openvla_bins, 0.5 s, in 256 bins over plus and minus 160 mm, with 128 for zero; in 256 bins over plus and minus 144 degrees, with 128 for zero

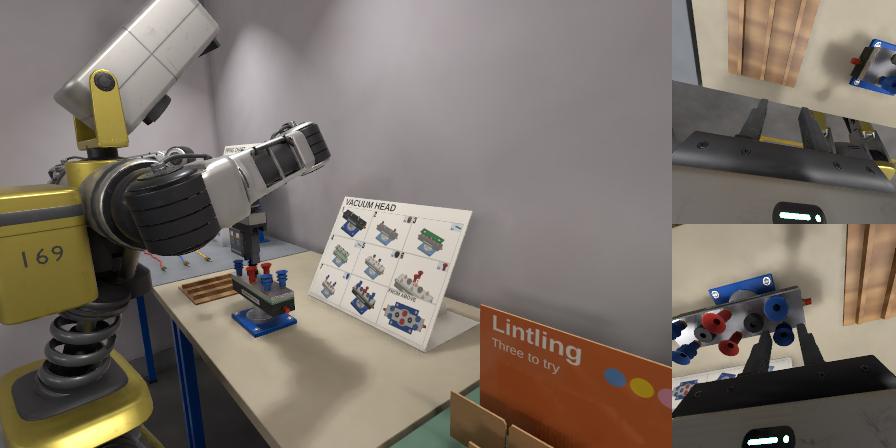R -216 85 975, 5 98 19, -60 -13 79, 36. L -399 30 1044, 5 98 20, 60 13 -79, 44. Base. Camera 405, -5 -98 -20

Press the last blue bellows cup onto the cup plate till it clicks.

140 94 86 128 128 128 102 128 128 128 128 128 128 102 128 128 128
